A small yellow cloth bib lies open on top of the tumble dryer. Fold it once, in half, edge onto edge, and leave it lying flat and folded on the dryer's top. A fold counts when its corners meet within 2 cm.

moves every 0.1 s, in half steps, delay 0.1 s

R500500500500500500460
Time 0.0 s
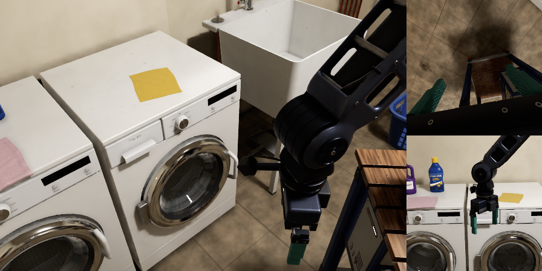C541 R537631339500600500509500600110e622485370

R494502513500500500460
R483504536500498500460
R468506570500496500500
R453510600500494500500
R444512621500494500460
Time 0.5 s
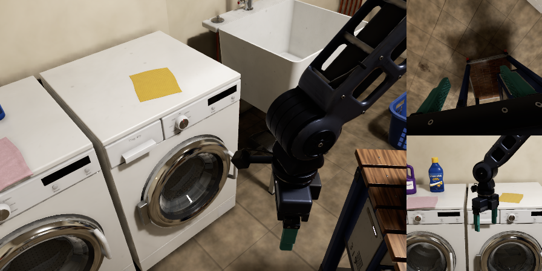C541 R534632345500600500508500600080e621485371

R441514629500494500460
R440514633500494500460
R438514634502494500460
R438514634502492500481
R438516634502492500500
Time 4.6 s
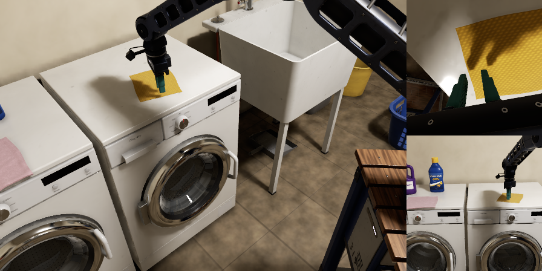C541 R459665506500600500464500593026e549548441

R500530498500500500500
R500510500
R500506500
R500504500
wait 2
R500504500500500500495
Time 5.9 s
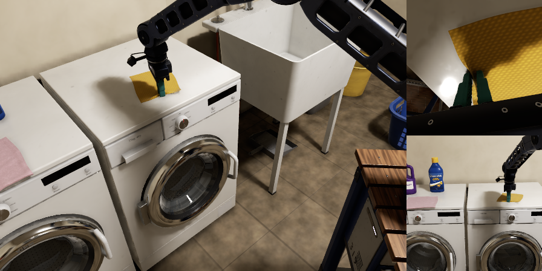C541 R459668507499600500464500593005e548549442

R499504504500500500495
hold
R499504504
hold
hold
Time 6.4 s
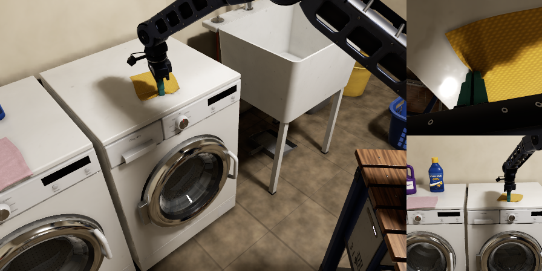C541 R459668507499600500464500593002e548550442

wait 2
R497484510
R491468523500498498500
R481460546
R474468565
R468486580
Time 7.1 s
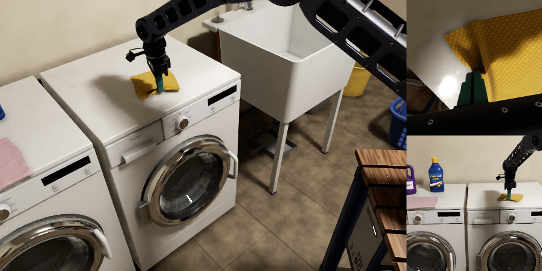C541 R457664512500600500463500593002e547553445

R467498588
R465508590
R465510588502500500500
R465512590506500503500
R465512588508500503500
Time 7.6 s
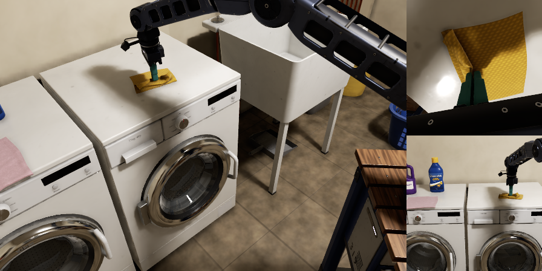C541 R450663529501600500463500593002e544573455

R468512580509500505500
R472510567512500504500
R483506544
hold
hold
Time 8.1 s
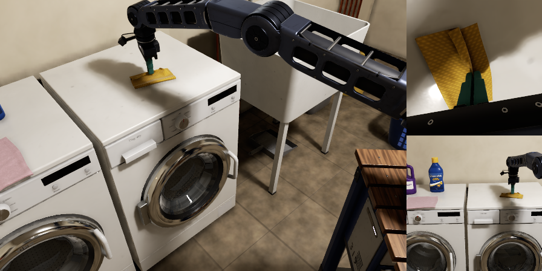C541 R444665543498600506463494593002e542592461

hold
hold
hold
R500498500500500502518
hold
hold
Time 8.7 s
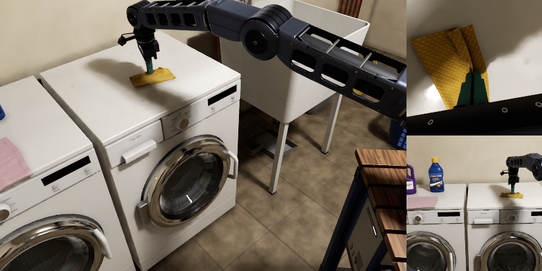C541 R444666544498600506463493593002e542592461

hold
hold
hold
hold
R501492506500500498506
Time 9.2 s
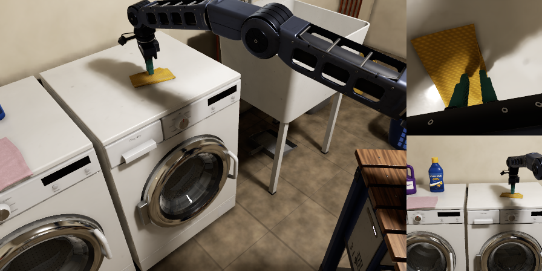C541 R444665544497600506463493593020e542591461

R504482515498500498500
R513478522
R523480526496502499500
R529488524
R531492523
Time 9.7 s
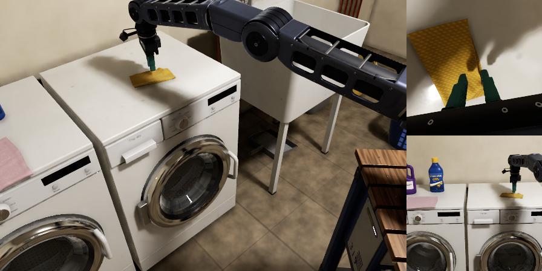C541 R446662547498600505464495593026e543594463

R524496516498500498500
hold
hold
hold
hold
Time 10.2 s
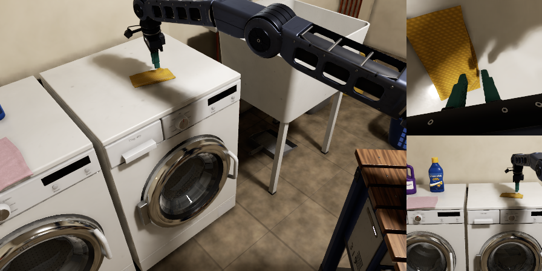C541 R450662549499600504464496593026e544593465

R500514500500500502500
R500526500502500502500
R500532500
R500528500
R500518500
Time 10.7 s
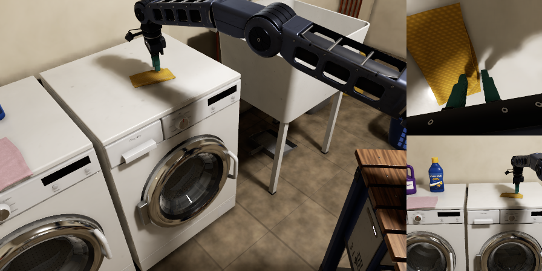C541 R450666549498600505464495593026e544592465

R502510500
hold
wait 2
R500500500500500500474
hold
hold
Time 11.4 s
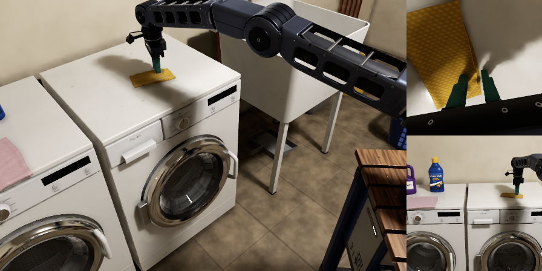C541 R450667550498600505464495593026e545592465

hold
hold
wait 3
R500488498
R499474496
R499462490
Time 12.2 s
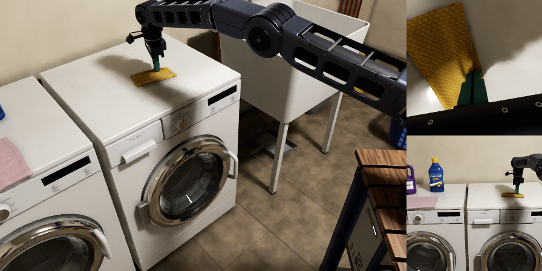C541 R450667550498600505464495593002e545592465

R498458486500498502500
R498460484
R498466484
R500476488500500500500
hold
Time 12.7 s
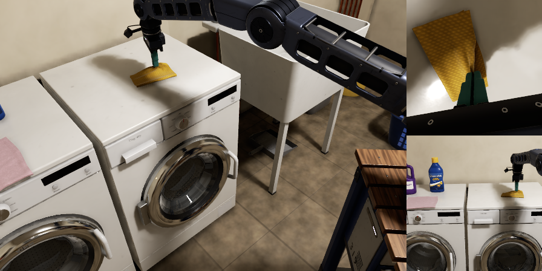C541 R450660547497600505463495593002e545585463

hold
hold
hold
R499500506510500503500
R500502512519500507500
R500502516529500510500
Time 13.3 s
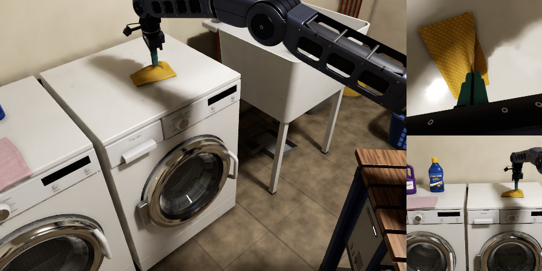C541 R450658546497600506463494593002e545582462

R502502516532500513500
R502502514532500513500
R502500514529500510500
R501500510521500507500
hold
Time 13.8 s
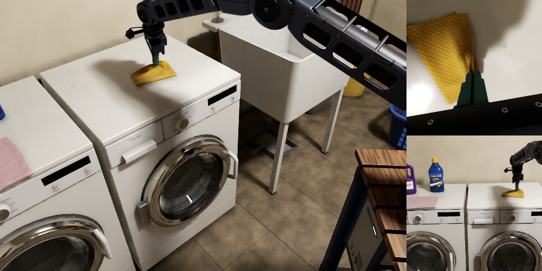C541 R450659550490596525465473589002e546568455

R500498502
hold
hold
hold
R503498492498494500500
R504496484496486499500
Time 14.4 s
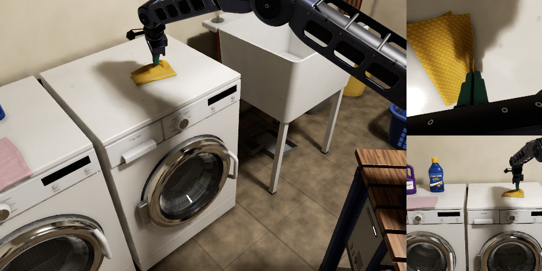C541 R450659550488594531465467588002e545565452

R507494477496478499500
R506494475496474499500
R508494475496474497500
R505494477496478497500
R505496482496484499500
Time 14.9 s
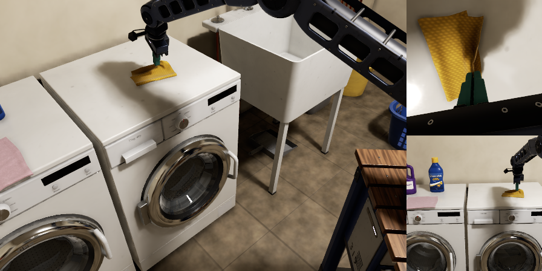C541 R451658546485595527454469583002e549560453

R503496490498492500500
hold
R500500500
hold
hold
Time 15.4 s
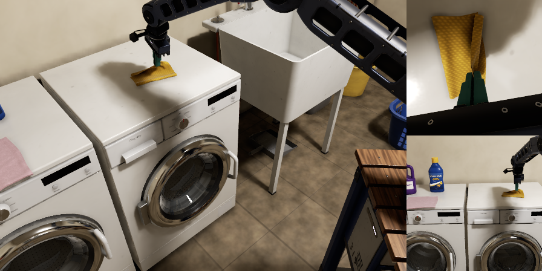C541 R452658544484596524448471580002e550558454

hold
R508490487
R516482472
R527476453498500500500
R535478442496500497500
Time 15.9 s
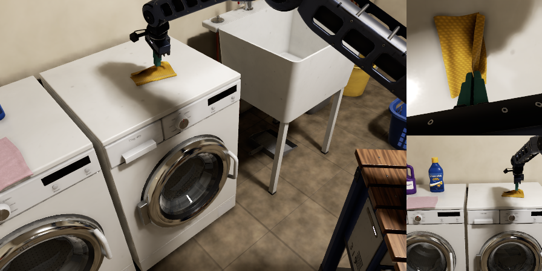C541 R452657543484596524448471580002e551556452

R539486437
R540494433496498497500
R540506431
R540512433498498498500
R535516440498500498500e509460463
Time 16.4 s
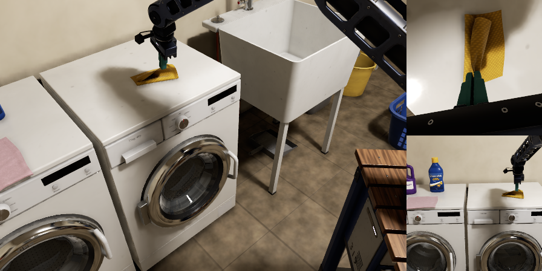C541 R460654531485596522447473581002e555543446

R529516452
R519512468
hold
R503500494
hold
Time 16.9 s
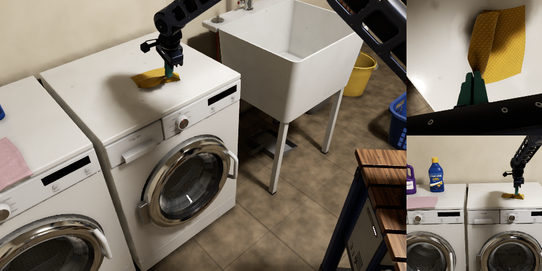C541 R465657522486597522447474581002e557537440

hold
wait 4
R489504506498504500500
R476510513496510497500
R462514523492518497500
R455516530491522495500
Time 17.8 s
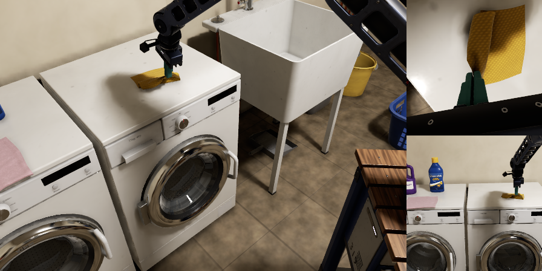C541 R464658522486597521449475582002e556538441

R456516538491524495500
R457514544490524497500
R461512549492524497500
R464510551492524497500
R471508548492520497500
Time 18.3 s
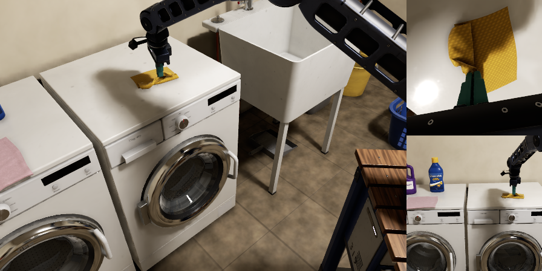C541 R455661530492598516462482591002e548553446

R478504543494516497500
R485502530496510499500
R492500515498506500500
hold
hold
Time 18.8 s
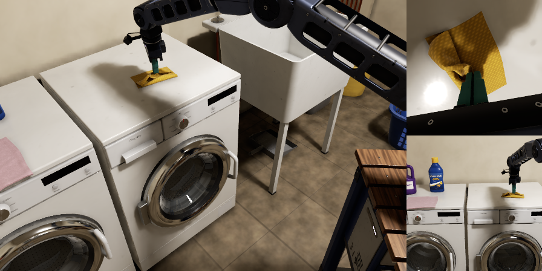C541 R451662537496599513472486595002e544567452

hold
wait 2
R502500512500498500500
R506500525500494500500
R509502536500492500500
R510502540500490500500
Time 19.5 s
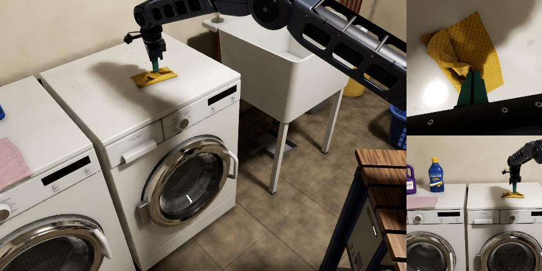C541 R451662540496599513470486594002e545568453

R506502539500490500500
R507502533500490500500
R505500523
R504500513
hold
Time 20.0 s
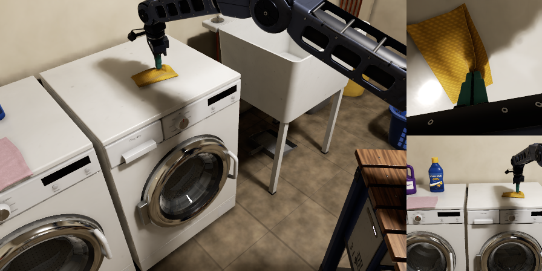C541 R453662547495599513464486592002e546572458

hold
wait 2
R500498500508490503500
R500498502513478506500
R500496502521470511500
R499496504523466511500
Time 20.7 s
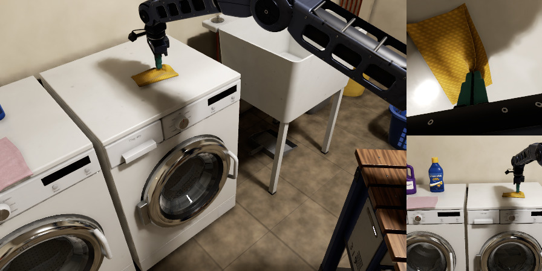C541 R453662547492598517459482589002e548568457

R501496504522466513500
R501496504521470511500
R501500504509488505500
R498504502498508500500
R497510504487524494500
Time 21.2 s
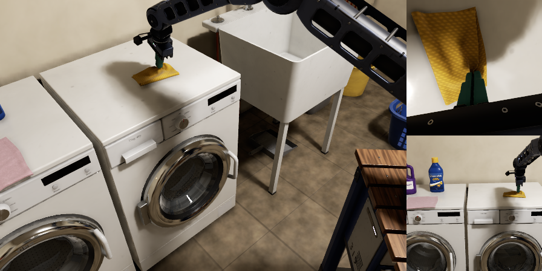C541 R453662548481595526445468577002e551559455

R498510502483532491500
R498514502481534491500
R498512500479534491500
R498514500479534491500
R498512500479534491500
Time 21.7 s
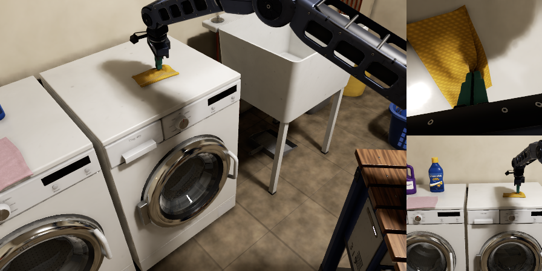C541 R452664548490598519460479589002e547569457

R498512498481532491500
R498510498485528492500
R498508498491518495500
hold
hold
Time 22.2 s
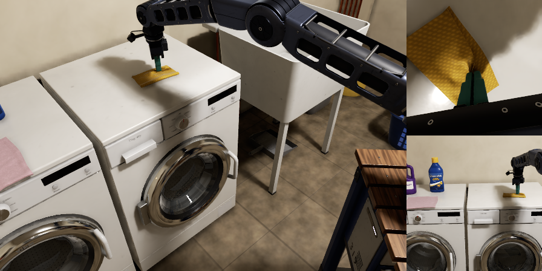C541 R452666548499600508479492598002e544584462

hold
hold
hold
R503500494498504500500
R504500488498508502500
R505500482500512502500
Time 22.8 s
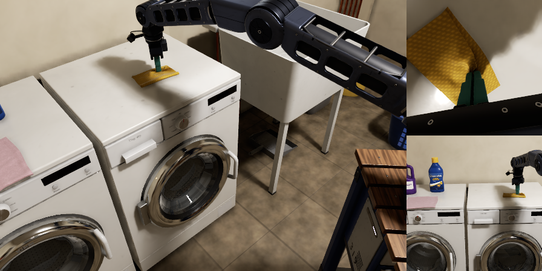C541 R452666548499600507481493598002e544585462

R505498480500514502500
R505498480500514500500
R507500483500512500500
R504500488500508500500
hold
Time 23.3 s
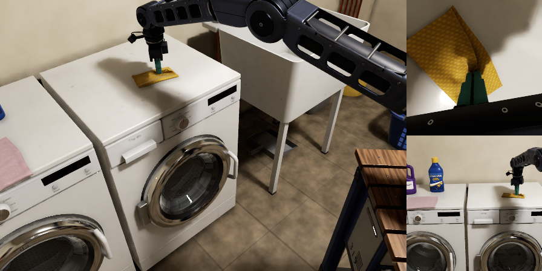C541 R453667544499600507490493599002e544579459

hold
R500500498
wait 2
R500494500510492503500
R502488500521484507500
R502482498533478509500
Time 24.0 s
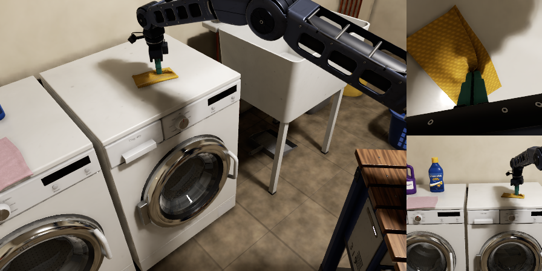C541 R453666544498600509489491599002e544577458

R504480499539474512500
R504482499541472512500
R506484503541472512500
R504486501541472512500
R506490503539472510500
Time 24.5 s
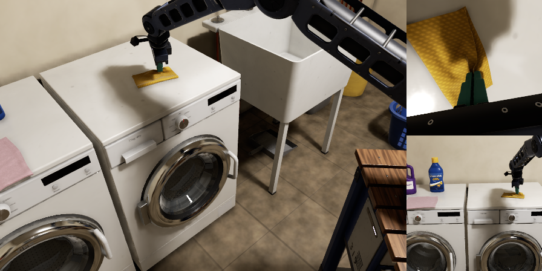C541 R454663544487593533473465590002e546559448

R506490503537474509500
R506494503533476509500
R504496501523484507500
hold
hold
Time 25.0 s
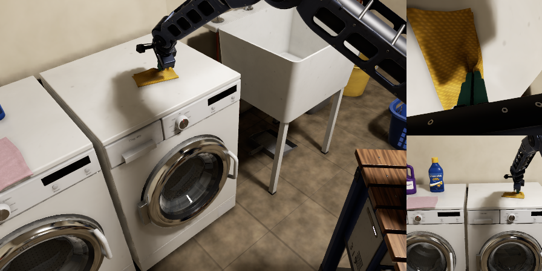C541 R455662544474583550463444574002e546550439

hold
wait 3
R499504506502498500500
R497510510
R496514514502496500500
R494514511
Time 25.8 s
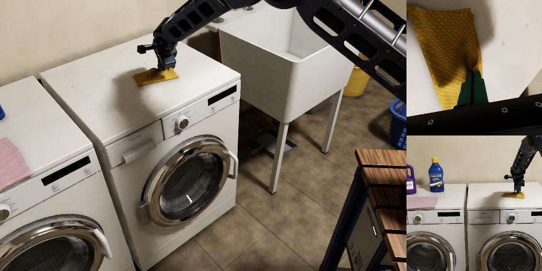C541 R455662545474582551462443573002e545550438

R497510508
R499504504500498500500
hold
hold
R500500500
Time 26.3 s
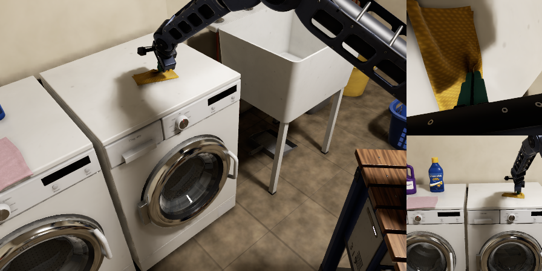C541 R454664546473582551461442572002e545551440

hold
R500500500500500500516
hold
hold
hold
hold
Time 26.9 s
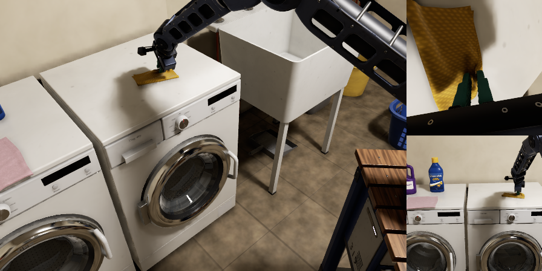C541 R454664546473582551461442572018e545551440

hold
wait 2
R500484498493502495522
R503466496485502492500
R512438490474504486500e532478529
R521420479466504483500
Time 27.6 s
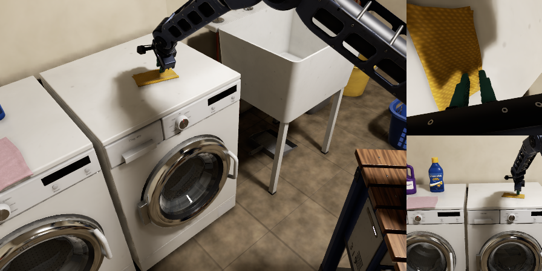C541 R454661546475585547460447575018e548550443

R534408460462504480500
R548408446460504480500
R558418434464504483500
R561434430468504485500
R556452437475504488500
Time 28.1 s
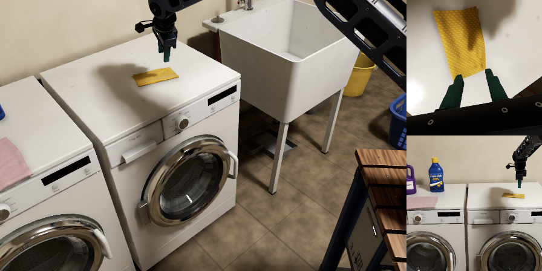C541 R461646539487595527458469585040e555542445

R544468448483502491500
R527484466489502494500
R515492482
hold
hold
